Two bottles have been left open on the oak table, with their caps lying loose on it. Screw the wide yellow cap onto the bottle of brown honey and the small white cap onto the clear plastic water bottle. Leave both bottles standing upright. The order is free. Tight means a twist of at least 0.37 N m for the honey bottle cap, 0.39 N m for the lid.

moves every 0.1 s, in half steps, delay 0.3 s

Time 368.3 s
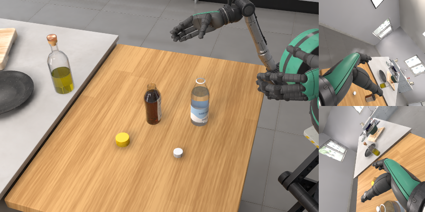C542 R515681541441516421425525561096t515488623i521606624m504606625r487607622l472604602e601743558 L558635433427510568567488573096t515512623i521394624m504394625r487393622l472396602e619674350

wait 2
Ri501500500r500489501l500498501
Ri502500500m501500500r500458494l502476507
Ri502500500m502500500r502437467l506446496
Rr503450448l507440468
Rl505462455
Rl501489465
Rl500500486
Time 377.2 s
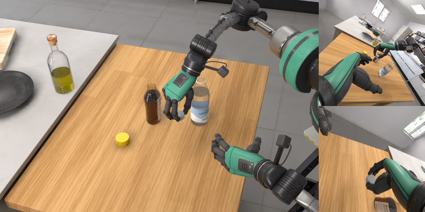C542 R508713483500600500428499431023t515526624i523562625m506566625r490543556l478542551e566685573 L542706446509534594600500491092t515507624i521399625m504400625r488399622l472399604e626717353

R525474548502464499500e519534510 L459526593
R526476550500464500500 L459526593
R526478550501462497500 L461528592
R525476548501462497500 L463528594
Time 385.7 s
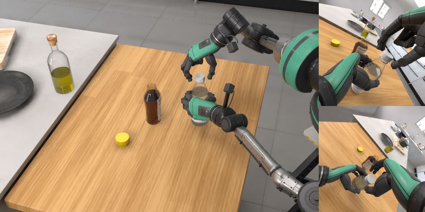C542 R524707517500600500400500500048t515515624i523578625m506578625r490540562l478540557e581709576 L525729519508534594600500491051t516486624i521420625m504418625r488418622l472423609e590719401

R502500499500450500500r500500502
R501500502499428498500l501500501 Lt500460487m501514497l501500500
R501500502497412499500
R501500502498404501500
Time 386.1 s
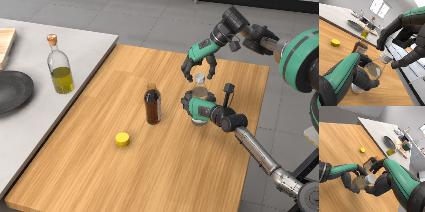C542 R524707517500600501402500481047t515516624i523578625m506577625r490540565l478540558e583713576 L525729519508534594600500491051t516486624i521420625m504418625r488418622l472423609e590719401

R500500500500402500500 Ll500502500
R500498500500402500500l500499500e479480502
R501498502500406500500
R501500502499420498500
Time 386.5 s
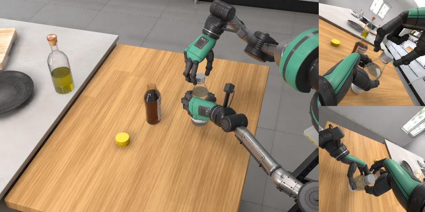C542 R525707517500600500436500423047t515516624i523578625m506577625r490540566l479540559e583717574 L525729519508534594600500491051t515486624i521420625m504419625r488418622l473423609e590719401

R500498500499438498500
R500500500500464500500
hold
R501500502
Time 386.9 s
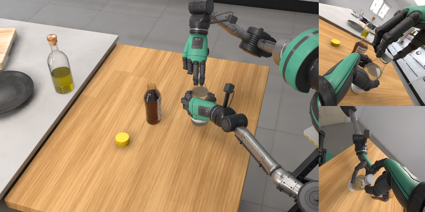C542 R525707517500600500491500400047t515516624i523578625m506577625r490540566l478539559e577711575 L525729519508534594600500491052t515486624i521420625m504419625r488418622l472423609e590719401

Rt500503500i500498500m500497500
Rt500505500i500495500m500495500
Rm500495500
Rt500504500i500496500m500495500
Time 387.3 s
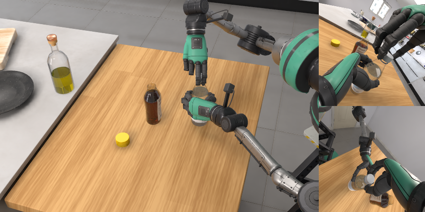C542 R525707517500600500497500400046t515516624i523578625m506577625r490540566l478539559e577710574 L525729519508534594600500491052t515486624i521420625m504419625r488418622l472424609e590719401

Rt500504500i500496500m500495500 Lr501507499l499500500
Rt500504500i500496500m500495500
Rt500504500i500496500m500495500
Rt500504500i500496500m500495500
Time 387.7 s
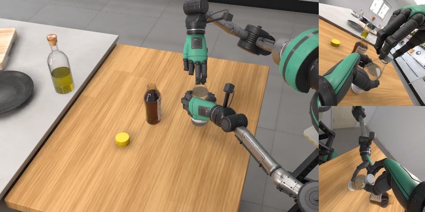C542 R525707517500600500497500400035t515522624i523572625m506570625r490540566l478539559e577710574 L525729519509534594600500491052t515486624i521420625m504419625r488418622l472423609e590719401

Rt500501500i500496500m500495500
Rt500499500i500496500m500501500
Ri500496501m500501500
Rt500508499i500498500m500496499
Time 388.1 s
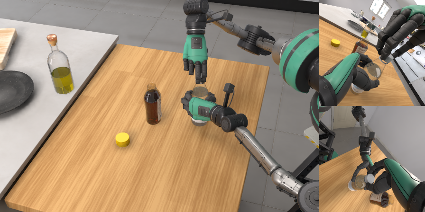C542 R525707517500600500497500400027t515524625i524567625m506565626r490540566l478539559e577710574 L525729519509534594600500491052t515486624i521420625m504419625r488418622l472423609e590719401

R500500500500504500500t502523494i499492497m500488496r500500497l501501498 Ll501501500
R500500500500518500500t502525492i498490496m500487495
R500500500500538500500t503527491i498488496m499486494r500500497l501501497
R500498500500560500500t503528490i498487496m499485494r500500497
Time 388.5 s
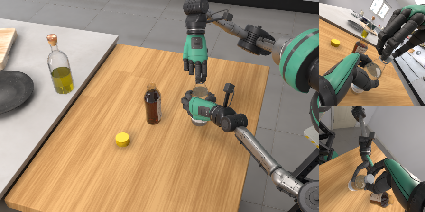C542 R525707517500600500495500400025t515525624i524565625m506565626r490540566l479539559e577710574 L525729519509534594600500491052t515486624i521421625m504419625r488418622l472423609e590719401

R500498500501574502500r500500497l500500498e530526501
R500500500501580502500t503529489i498486495m500485493r500500497l500500498
R500498500500582500500t503533487i498484494m499483492r500500497l500500498
R500498500500582500500t504536485i497482494m499481491l500501498
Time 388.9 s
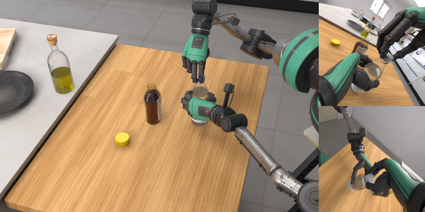C542 R524707517500600500456500410023t515527624i524565625m506564625r490540562l479540556e582716574 L525729519509534594600500491051t515486624i521421625m504419625r488418622l472423609e590718401

R500498500501582502500t504538483i497482493m499480490r500501497l500501498
R500498500501582502500l500501498
R500498500500578500500i498481493l500501498
R500498500500566500500r500501499
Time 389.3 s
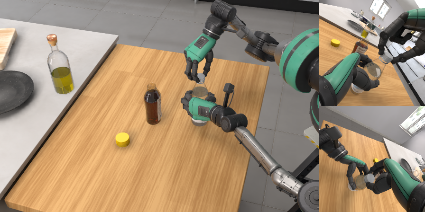C542 R524707518500600500412500452023t515527624i523565625m506564625r490541558l478541553e585717575 L525729519509534594600500491051t515486624i521420625m504419625r488418622l472423609e590718401

R497496499500550500500t503529489i498486495m500485493e482460509
R497496499500528500500t501510498i498495499m500495498
Rt500499500i499501500m499500500r500499501l500499501
Rt500499500i499502500m499501500
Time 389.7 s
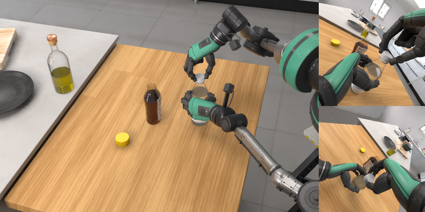C542 R524707518500600500400500500023t515527624i525565625m506564625r490542557l478542551e582711576 L525729519509534594600500491051t515486624i521420625m504419625r488418622l472423609e590718401

Rt500499500i500502500m500502500
Ri500503500m500503500
Rt500496499i500506500m500506500r500500501l500500501 Lt502460487r500507499
Rt500491499i500511500m500511500r500499503l501498503
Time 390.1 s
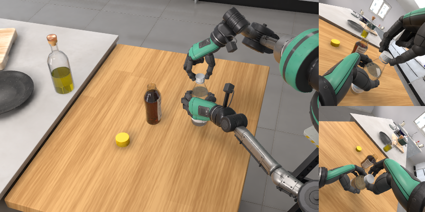C542 R524707518500600500400500504028t515523625i523567625m505566625r490541558l478541552e582709577 L525729519509534594600500491051t515486624i521420625m504419625r488418622l472423609e590718401

Rt500490499i500508500m501509500r500499506l501499505
Rt500495500
Rt500500501i500501500r500501503l500500503
Rr500500502
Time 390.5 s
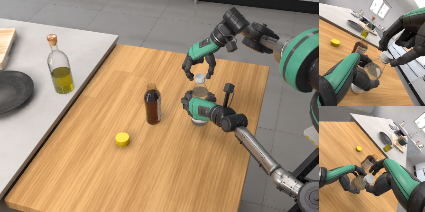C542 R524707518500600500400500504046t515515624i524577625m506576626r490540561l479539555e582709577 L525729519509534594600500491051t515486624i521421625m504419625r488418622l472423609e590718401

R502500499500496500500r500500502l500500502
R502500499500478500500t500501500
R502500499500456500500
R502500499500436500500
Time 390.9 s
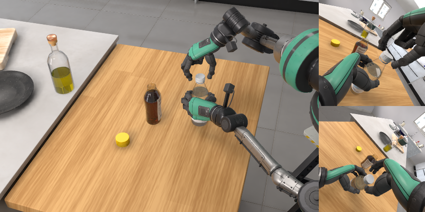C542 R524707518500600500400500502047t515515625i524577625m506578626r491540565l478539558e582709577 L525729519509534594600500491051t515486624i521421625m504419625r488418621l472423609e590718401

R502502499500420500500
R500500500500414500500
R500500500499414498500
R500500500499414498500e487492501
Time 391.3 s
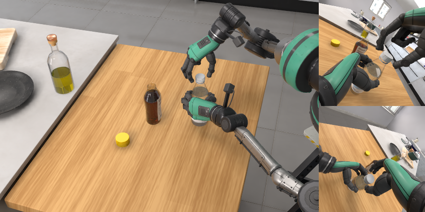C542 R524707517500600500409500459047t515516625i524577625m506578626r490540566l478539559e585716575 L525729519508534594600500491051t515486624i521421625m504419625r488418621l472423609e590718401

R500500500500412500500
R502500499500412500500
R502500499500414500500
R500500500500414500500
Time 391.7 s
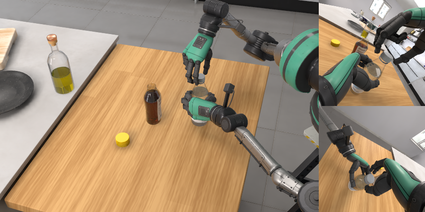C542 R524707517500600500453501412047t515516625i524577625m506578626r490540566l478539559e582715574 L525729519508534594600500491051t515486624i521421625m504419625r488418621l472423609e590719401

R500500500500416500500
R500498500499428498500
R500500500499446498500
R500500500498470501500
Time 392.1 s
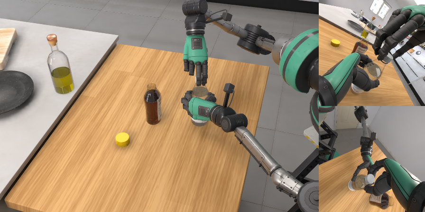C542 R525707517500600500516500401047t515516625i524577625m506578626r490540566l478539559e575707575 L525729519508534594600500491051t515486624i521421625m504419625r488418621l472423609e590719401

R500500500500490500500
hold
Rt500503500i500498500m500497500
Rt500505500i500495500m500494500
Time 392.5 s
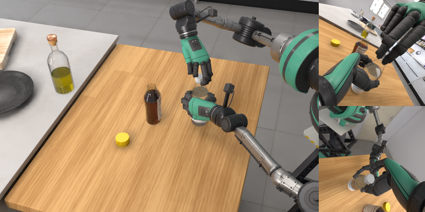C542 R525707517500600500541500409047t515516625i524577625m506578626r490540566l478539559e571701575 L525729519509534594600500491051t515486624i521421625m504419625r488418621l472423609e590719401

Rt500505500
Rt500505500i500495500m500494500
Rt500505500i500496500m500494500
Rt500505500i500496500m500494500
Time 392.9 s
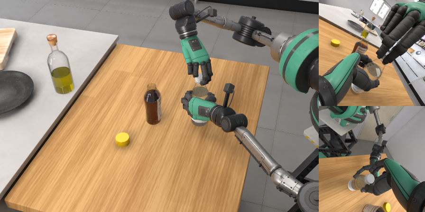C542 R525707517500600500541500409037t515520625i524573625m506572626r490540566l478539559e571700575 L525729519508534594600500491051t515486624i521421625m504419625r488418621l472423609e590719401

Rt500505500i500496500m500494500
Rt500501500i500496500m500494500
Ri500496500m500499499
Rt500500499i500495500
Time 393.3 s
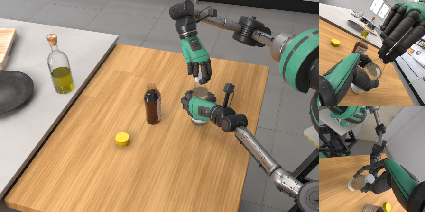C542 R525707517500600500541500409028t515524625i524568625m506566626r490540566l478539559e571700575 L525729519508534594600500491051t515486624i521421625m504419625r488418621l472423609e590719401

R500500500500502500500i500495500
R502500499500516500500t501517496i499494498m500491497r500500499e510510503
R500500500501534502500t503529491i498489496m499485495r500500497l501500497
R501498502501554502500m499487495
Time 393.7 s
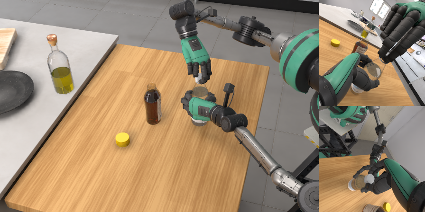C542 R525707517501600500540500408028t515523624i524565626m506566625r490540566l478539559e571701575 L525729519509534594600500491051t516486624i521420625m504419625r488418621l472423609e590719401

R500498500500568500500t504530490i498487496m499485494r500500497
R500500500498572501500t504531489i498486495m500484493r500500497l500500498
R500498500501572502500t505534486i498484494m500482492l500500498e532536500
R500498500500562500500t505538484i497482493m499481491r500500497l500501498
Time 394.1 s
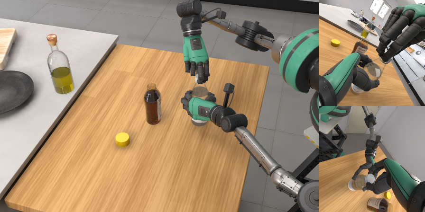C542 R525707517500600500504500400023t514526624i524564625m506564625r491540562l479539556e576709575 L525729519509534594600500491051t516486624i521421625m504419625r488419621l472423609e590719401

R500498500500552500500t506539482i497482493m498479490r500500497l500501498
R500498500500542500500l500501498
R502498499500534500500t505536485i497483494m499481491r499501498l500501498
R502498499501520502500t504528490i498486495m500485493l500501498
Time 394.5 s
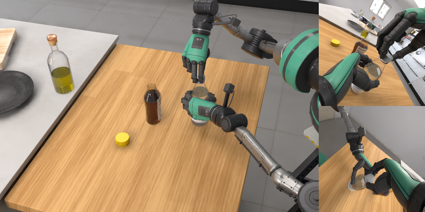C542 R524707517500600500458500409023t514527624i524564625m506564625r491540559l479540554e582715574 L525729519509534594600500491051t516486624i521420625m504419625r488418621l472423609e590718401

hold
Ri498486495r500501499
hold
hold
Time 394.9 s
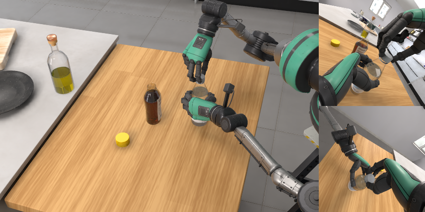C542 R524707517500600500444500417023t515527624i524564625m505564625r490541557l478542551e584717574 L525729519509534594600500491051t516486624i521421625m504419625r488418621l472423609e590718401

Rr500502499
hold
R502498499
hold
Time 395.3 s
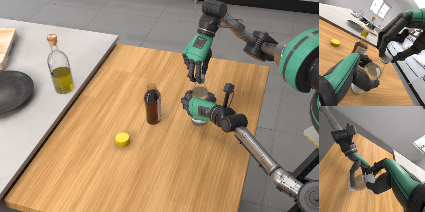C542 R524707517500600500444500417023t515527624i524564625m506564625r490542556l478542551e583717574 L525729519509534594600500491051t516486624i521421625m504419625r488418621l472423609e590719401

hold
R502496499500528500500
R502496499500554500500
R502498499500564500500
